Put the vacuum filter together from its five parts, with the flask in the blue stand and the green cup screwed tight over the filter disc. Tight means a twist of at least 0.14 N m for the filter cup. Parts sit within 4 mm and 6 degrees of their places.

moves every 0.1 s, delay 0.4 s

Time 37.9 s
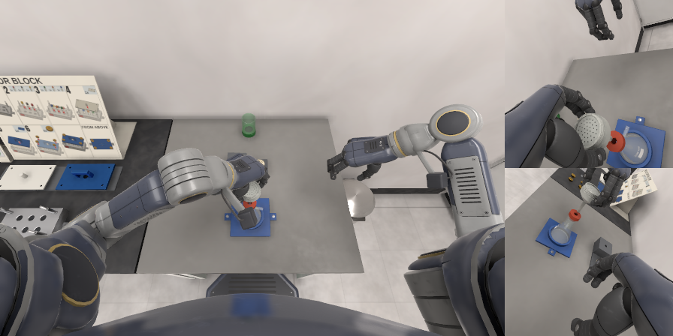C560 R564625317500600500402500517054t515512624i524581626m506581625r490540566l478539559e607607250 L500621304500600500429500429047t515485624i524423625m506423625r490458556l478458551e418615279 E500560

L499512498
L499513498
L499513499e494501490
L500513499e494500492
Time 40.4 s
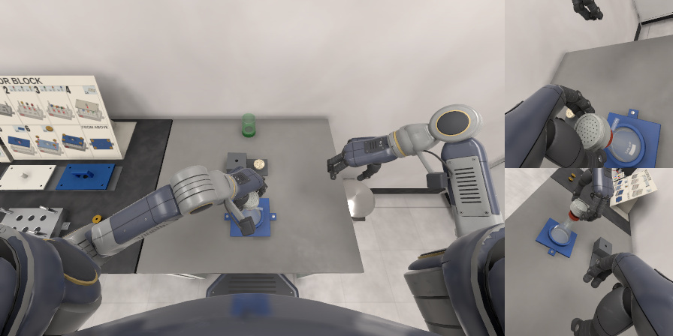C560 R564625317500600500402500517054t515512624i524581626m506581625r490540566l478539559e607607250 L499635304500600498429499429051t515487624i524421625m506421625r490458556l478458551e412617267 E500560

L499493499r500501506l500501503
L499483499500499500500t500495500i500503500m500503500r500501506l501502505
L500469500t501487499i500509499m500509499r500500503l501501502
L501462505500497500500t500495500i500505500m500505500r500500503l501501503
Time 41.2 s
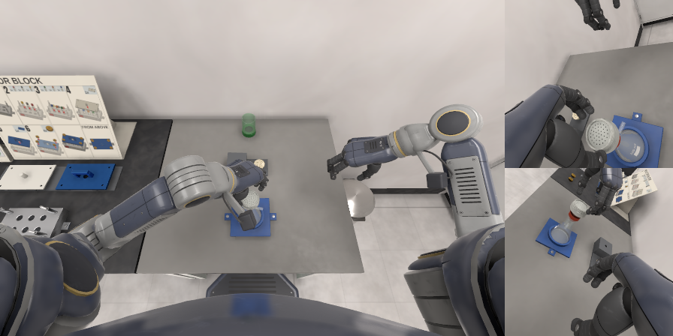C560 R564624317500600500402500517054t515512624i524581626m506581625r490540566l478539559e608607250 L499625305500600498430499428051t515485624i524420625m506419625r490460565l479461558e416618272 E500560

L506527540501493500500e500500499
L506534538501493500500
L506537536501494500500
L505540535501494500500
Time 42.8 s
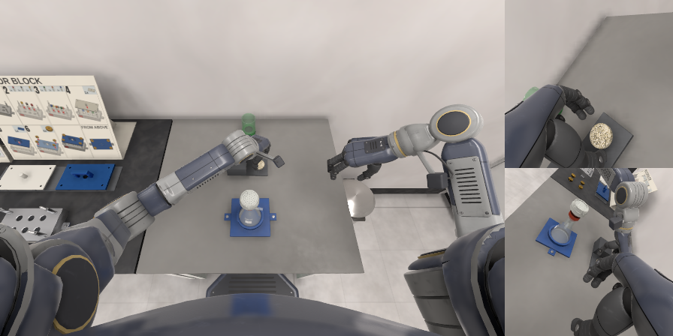C560 R564624316500600500402500517054t515512624i524581626m506581625r490540566l478539559e607607249 L508660351500600499458499409054t515488624i524419625m506418625r490460566l479461559e430616285 E500560

L499512499i500505500
L499509499501500499500t500495500i500505500m500505500
L499506499t500496500i500505500m500504500
L499504499t500496500i500504500m500504500
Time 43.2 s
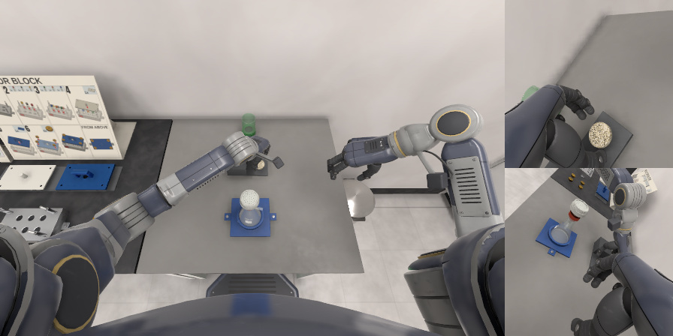C560 R564624316500600500402500517054t515512624i524581626m506581625r490540566l478539559e607607249 L507661351500600500458499409054t515488624i524419625m506418625r490460566l479461559e430617284 E500560

Li500504500m500504500
Lt500497500i500504500m500504500
Lt500496500i500504500m500504500
Li500504500m500504500
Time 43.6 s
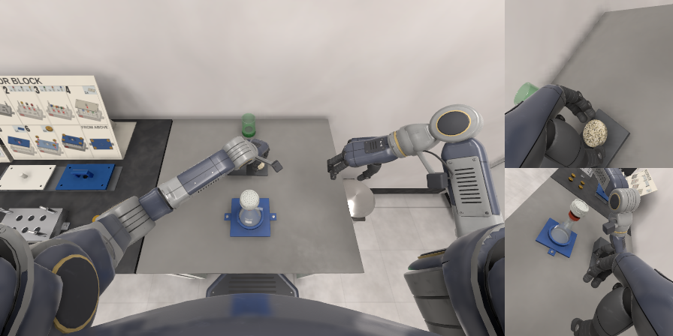C560 R564624316500600500402500517054t515512624i524581626m506581625r490540566l478539559e607607249 L507666351500600500458500409041t515481624i524426625m506425625r490460566l479461559e431618283 E500560

Lt499500500i500499500m501500500
Lt500496500i500501500m500501500r500500499l500500499
L499498499t500494499r500500497l501500498
L499493498t501493499i499503500m500503499l501500497
L498486497500501500500i499504499m500504499r500500497e496496505
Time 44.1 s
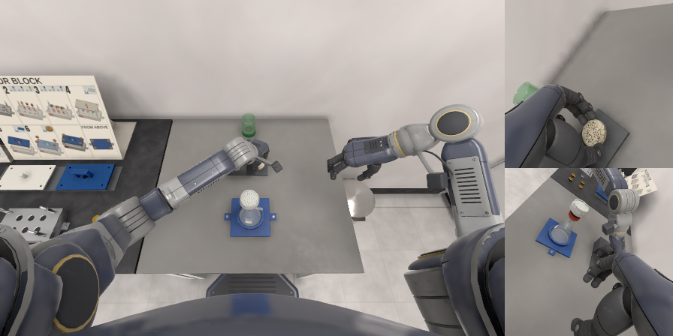C560 R564625316500600500402500517054t515512624i524581626m506581625r490540566l478539559e607607249 L507666351500600500458501409034t515479624i524430625m506429625r490460566l479461559e431618282 E500560

L497477491500502500500m500505499r500500497l500500498e493496503
L496470484500502500500m500504499l500499498e493498499
L496464476500503500500t500494499r500499498e492499496
L495460471500503500500
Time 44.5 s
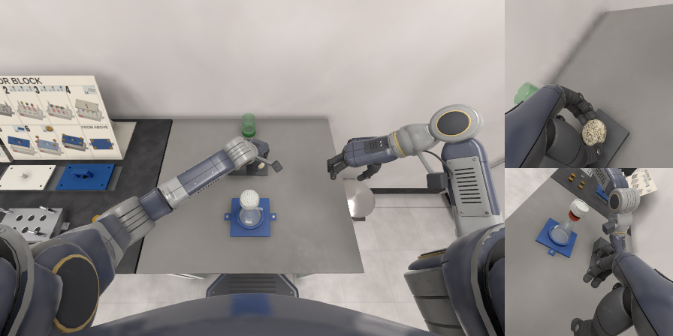C560 R564625316500600500402500517054t515512624i524581626m506581625r490540566l478539559e607607249 L507665351500600500458500409034t515477624i524429626m506429625r490460564l479461557e430618283 E500560

L494460468500503500500i500503500r500499498l500499499
L493461467499503501500
L493462466499503501500
L494462466499503500500e496495506
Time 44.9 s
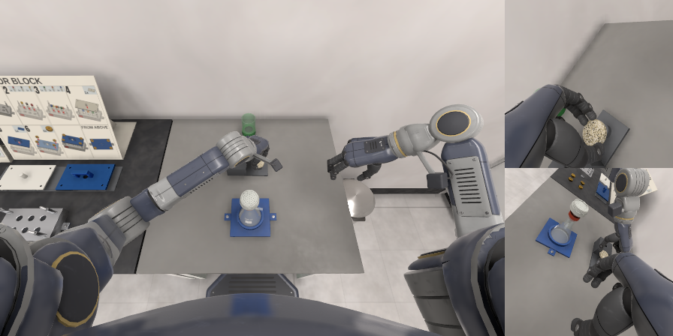C560 R564625316500600500402500517054t515512624i524581626m506581625r490540566l478539559e607607249 L506653345501600501455501411033t516478624i523430625m506430625r490460561l479460555e427617282 E500560

L494464464499503500500e497494508
L493466462500503501500e500495509
L493470461500503500500e502497507
L493477462499503500500
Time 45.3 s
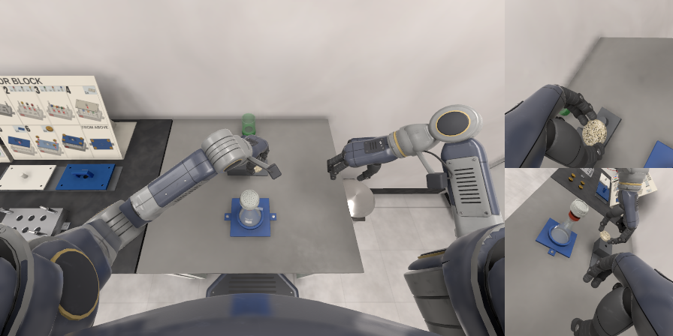C560 R564625316500600500402500517054t515512624i524581626m506581625r490540566l478539559e607607250 L504637333500600501452501413033t516478624i524430626m506430625r490459559l478459554e425618280 E500560

L494492467499503501500
L495505475499503501500
L497512485499502500500
L499514493500502500500
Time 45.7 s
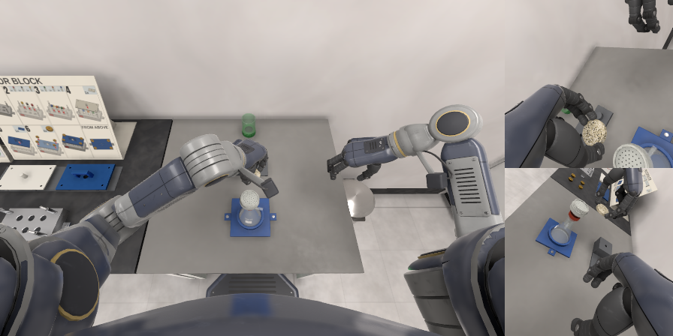C560 R564625316500600500402500517054t515512624i524581626m506581625r490540566l478539559e607607249 L501621315501600501447501415033t516478624i524430626m506430625r490459559l478459554e424616282 E500560

hold
L499502499
hold
hold
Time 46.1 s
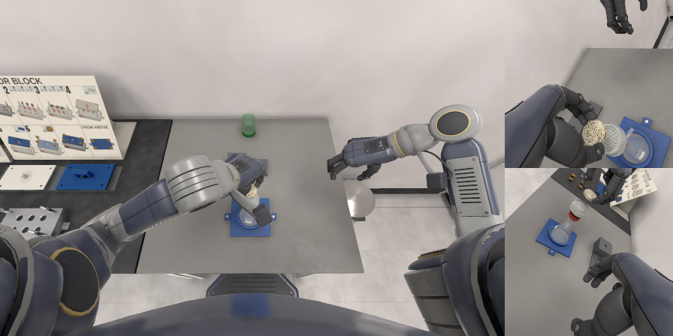C560 R564625317500600500402500517054t515512624i524581626m506581625r490540566l478539559e607607250 L499621304500600500444500417033t516478624i524430626m506430625r490459559l478459554e424619277 E500560

L500504499
L500507499
L499508499
L499508499
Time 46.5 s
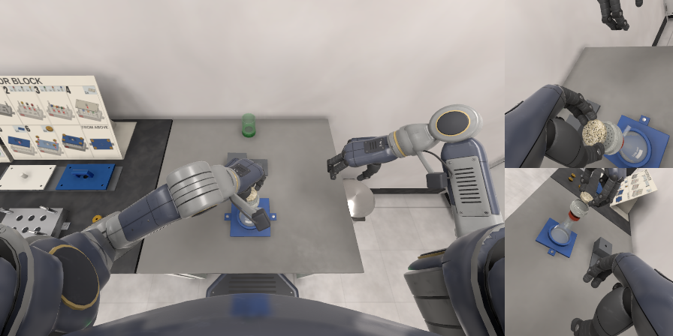C560 R564625317500600500402500517054t515512624i524581626m506581625r490540566l478539559e607607250 L499623304500600500443500418033t516478624i524430626m506430625r490459559l478459554e423620274 E500560

L499508499
L499507499
L499505499
L499503499
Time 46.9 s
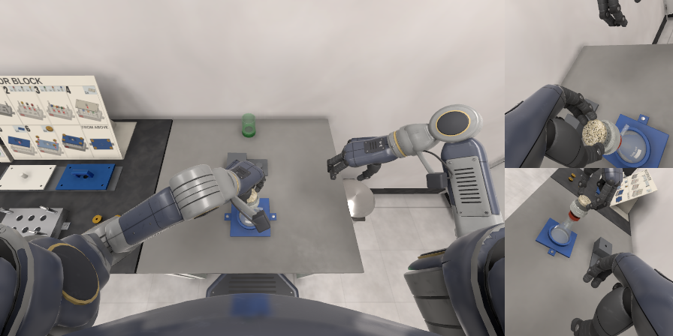C560 R564625317500600500402500517054t515512624i524581626m506581625r490540566l478539559e607607250 L499626304500600500443500418033t516478624i524430626m506430625r490459559l478459554e422620272 E500560

hold
hold
Lt500497500i500501500m500501500
Lt500499500i500500501m500500501
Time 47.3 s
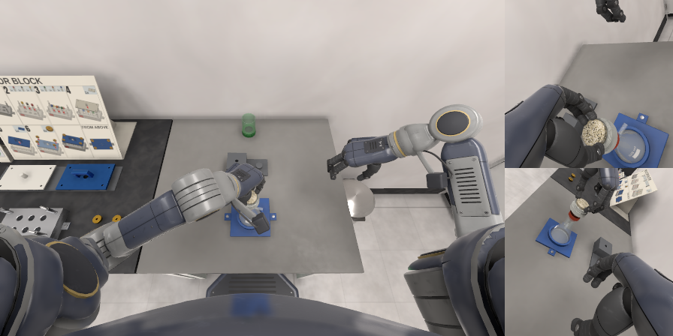C560 R564625317500600500402500517054t515512624i524581626m506581625r490540566l478539559e607607250 L499629304500600501443500418033t516478624i524430626m506430625r490459559l478459554e420621269 E500560

Lt500501500i500498500m500498500
Lt500503500i500497500m500497500
Lt500504500i500496499m500496500
L500501499m500496501
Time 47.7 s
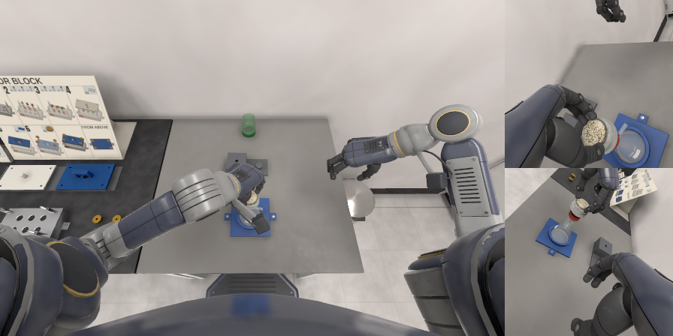C560 R564625317500600500402500517054t515512624i524581626m506581625r490540566l478539559e607607250 L499629304500600501443501418033t515478625i524430626m506430625r490459559l478459554e420621269 E500560

Li500498500m500496501
hold
R497500500497501501500 L499499499t500507500i500492500m500489500r500500502l500500502
R492501501493502504500e502497508 L499495499t500514500i500485500m500480500r500501505l501502503
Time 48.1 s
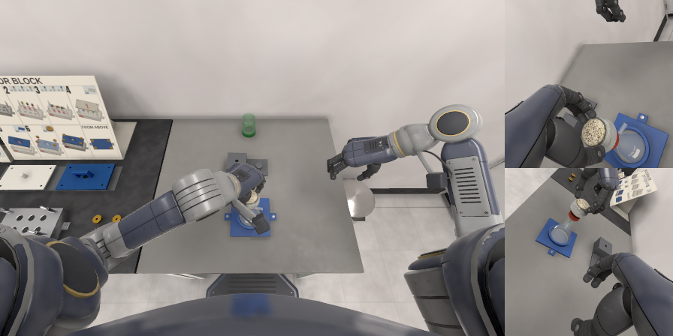C560 R564625317500600500402500517054t515512624i524581626m506581625r490540566l478539559e607607250 L499629304500600501443500418040t515482625i524426626m506427625r490459559l478459554e420621269 E500560

R488502502490504506500 L499486502
R485502502487506507500 L499477507m500494500r500501504l500501503e509493525
R482503503486506508500 L499475519m500502500l500500502e507488533
R480504503486506508500 L499481534e503485531
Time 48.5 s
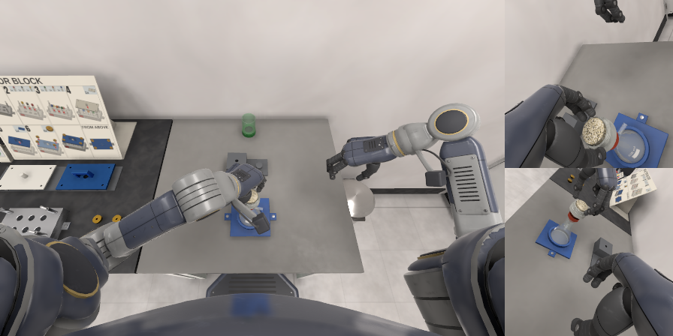C560 R563625317499600497402499518054t515512624i524581626m506581625r490540566l478539559e608607251 L499629304500600500443500418051t515486625i524421626m506419625r490459560l478459555e420621269 E500560

R479504503485507508500 L498490544r500500501l500500501e498485524
R478504502485507508500 L498498547l500500501e496487517
R477504501486506508500 L498504548e496490513
R478504501486506508500 L498508548e497491512
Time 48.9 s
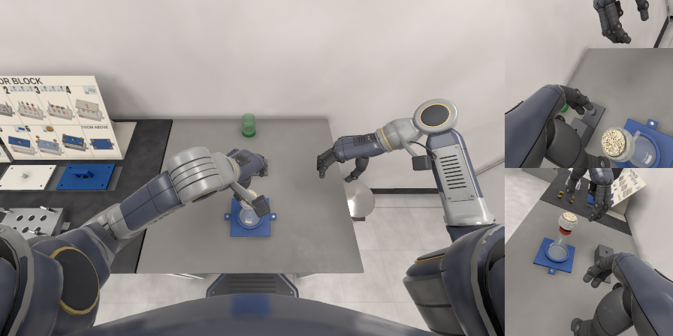C560 R556626318487597478404493527054t515512624i524581626m506581625r490540566l478539559e607607256 L499620311500600500443500418072t515497625i524410626m506409625r490460565l479461558e423618278 E500560

R478505502486507508500 L498511548e499491511
R478505502486507508500 L498513548e501491511
R479505501486506508500 L498515547e503491511
R478505501486506508500 L498516546e504491512
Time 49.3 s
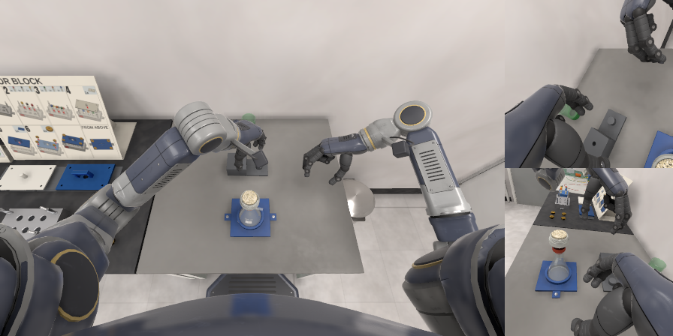C560 R546628318472587459408489538054t515512624i524581626m506581625r490540566l478539559e603609260 L499620332500600500443500418072t515497625i524410626m506410625r490460566l479461559e423612287 E500560

R478505500486507507500 L498517546
R478505500486507508500 L498518546
R479505499486506508500 L498519545
R479505499486506508500 L498521545
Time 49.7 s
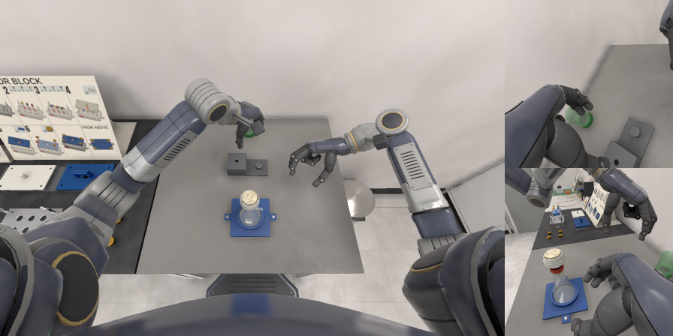C560 R536630318458571444414488550054t515512624i524581626m506581625r490540566l478539559e599613262 L499626353500600499443499418072t515497625i524410626m506410625r490460566l479461559e423607293 E500560

R479506498486507508500 L498523544
R479506497486507508500 L497524543
R481505497486506507500 L497523536
R484505496486506508500e490507493 L498521525
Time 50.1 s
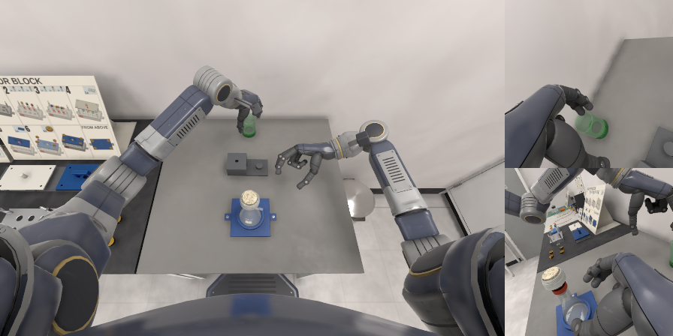C560 R526631318444552435421490560054t515512624i524581626m506581625r490540566l478539559e593617262 L498633374500600499443499418072t515497625i524410626m506410625r490460566l479461559e428603299 E500560

R487504495487506507500 L499516514
R491503494490505505500 L498507505
R494501495494503503500 L498501500
hold
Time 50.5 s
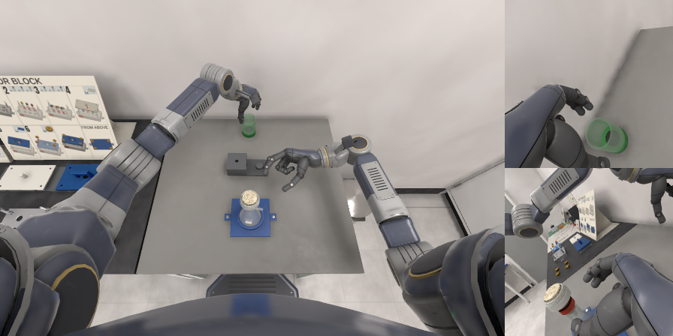C560 R518633318434533432427495568054t515512624i524581626m506581625r490540566l478539559e586621259 L498642390500600499443499418072t515497625i524410626m506410625r490460566l479461559e436597306 E500560

R499500499
hold
hold
hold
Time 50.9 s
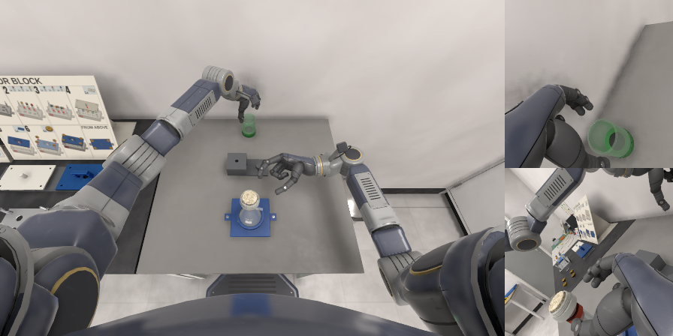C560 R513634316427516434433500574054t515512624i524581626m506581625r490540566l478539559e582624255 L498646394500600500443500418072t515497625i524410626m506410625r490460566l479461559e440596308 E500560

hold
R500499498
hold
hold
hold
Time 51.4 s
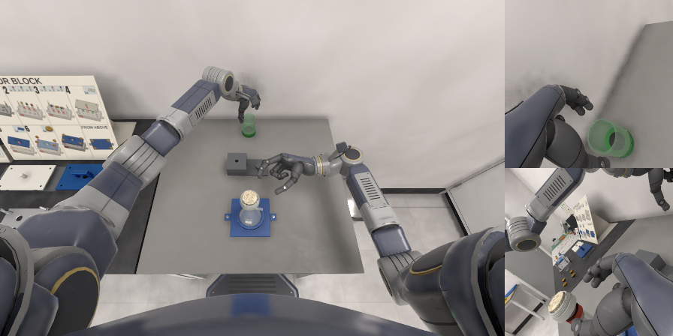C560 R513634316427516433433500574054t515512624i524581626m506581625r490540566l478539559e582624255 L497646394500600500443500418072t515497625i524410626m506410625r490460566l479461559e439596308 E500560

Rt500498501i499504501m500496498
Rt500490501i496512501m499482489
Rt501482500i495518499m499469472
Rt500480498i494516498m500469459
Rt501485498i495512497m502484465
Rt500493498m501494479
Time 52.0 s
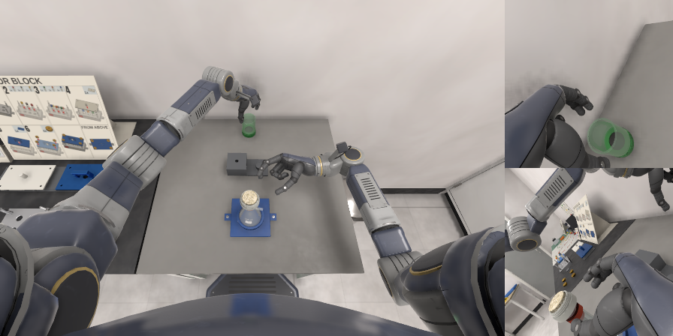C560 R513634316427516433433500574055t515512624i524583626m506580625r490540566l478539559e582624255 L497646394500600500443500418072t515497625i524410626m506410625r490460566l479461559e439596308 E500560

hold
Rm500499497
hold
Rt500512502i500492501m500500499 L500503498
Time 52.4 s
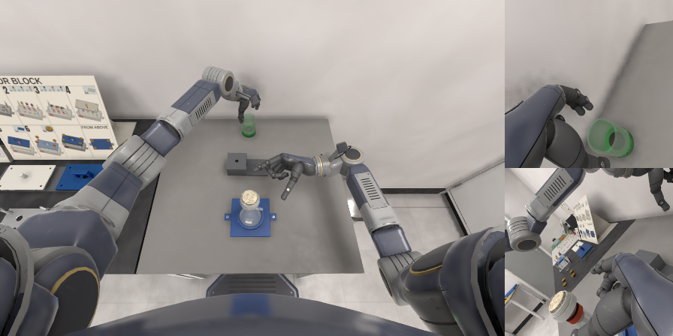C560 R513634316427516433433500574069t515490624i517604625m506545583r490540566l478539559e582624255 L497646394500600500443500418072t515497625i524410626m506410625r490460566l479461559e439596308 E500560

Rt500515502i499488501 L500510499
Rt500507502i499495501 L500514499t500496500i500504500m500505500
Rt500501502i500501500m500500499r500500499l500500499 L500515499
Rt500499500i500501499m500501500r500500501l501500500 L499513499m500505500
Rt500504499i500500499m500501500r500500501 L499511499t500497500i500504500m500505500e502499501
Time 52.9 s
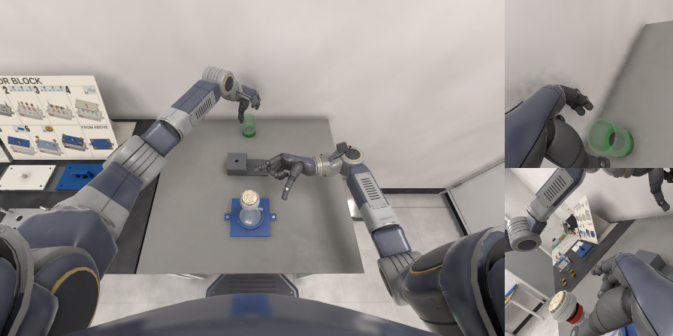C560 R513634316427516433433500574069t515488623i515602625m506543575r490540566l478539559e582624255 L498646394500600500443500418072t515497625i524410626m506410625r490460566l479461559e440596308 E500560

Rt500502499i500498499m500500501l500500501 L499508498t500497500i500504500m500505500
Rt500501500i500497500m500499499r500500499l500500499 L499505498t500497500i500504500m500505500
Rt500499499i500499499m500499500r500501500l500499500 Lt500497500i500505500m500505500
Rt500501500i500499500l501500500 L500500499t500496500i500505500m500505500
